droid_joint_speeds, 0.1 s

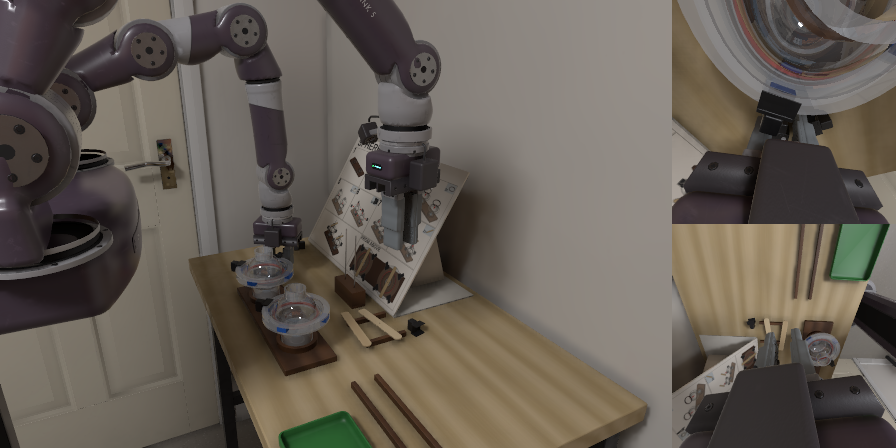R joints -2 24 25 87 0 44 76, 485 -175 232, 1 0 -100, -96 -27 -1, 20. L joints 4 62 5 108 1 5 -128, 418 212 16, 0 0 -100, -83 55 0, 28. Torso joints 830. Base. Camera 161 -704 483, 37 86 -35, 92 -40 -1

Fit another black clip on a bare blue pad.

[0.00, 0.00, 0.00, 0.00, 0.00, 0.00, 0.00, 0.79, 0.00, 0.00, 0.00, 0.00, 0.00, 0.00, 0.00, 0.71, 0.000, 0.000, 0.000, 0.00]
